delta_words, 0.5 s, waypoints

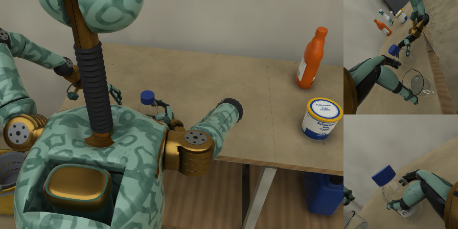R -67 819 861, -90 17 39, 40 0 92, 61, tips 14 4 105, 19 77 105, 4 78 105. L -207 759 817, 0 100 0, -91 0 -42, 81, tips 13 11 103, 19 -89 104, 5 -90 106. Camera 892, 1 70 72, 100 -2 0

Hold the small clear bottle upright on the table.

R right 1 down 3 tipaway 0 close 14t502552482i498466494m500480497 L away 1 ccw 55t500500500i500501500m500499500
